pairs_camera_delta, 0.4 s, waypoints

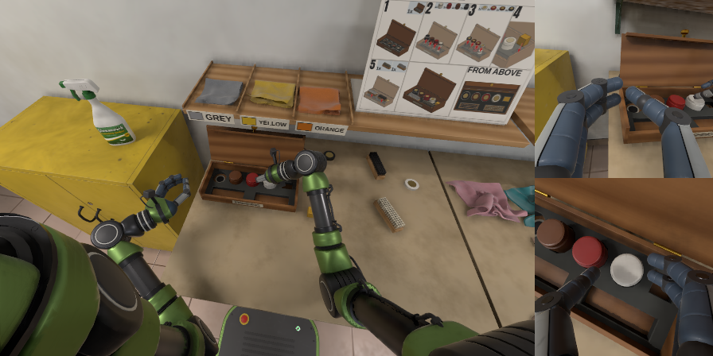R 11 -9 812, -21 6 97, 93 -30 22, 58, tips 0 -38 145, 12 37 147, -12 37 147. L -281 10 695, 28 -72 64, 96 23 -17, 4, tips 0 11 145, 12 -10 146, -12 -10 147. Base. Camera 1531, 0 -59 -80

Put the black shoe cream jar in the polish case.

R: position x=+123 y=+28 z=-80 rotation rx=+11.5 ry=+2.9 rz=+9.4 thumb thumb_x=+0 thumb_y=+0 thumb_z=+0 index index_x=+0 index_y=+1 index_z=+0 middle middle_x=+0 middle_y=+0 middle_z=+0 | L: position x=+0 y=+0 z=+0 grip=+1 thumb thumb_x=+0 thumb_y=+0 thumb_z=+0 index index_x=+0 index_y=-1 index_z=+0 middle middle_x=+0 middle_y=+0 middle_z=+0 | base forward=+0 left=+0 turn_left=+0.0
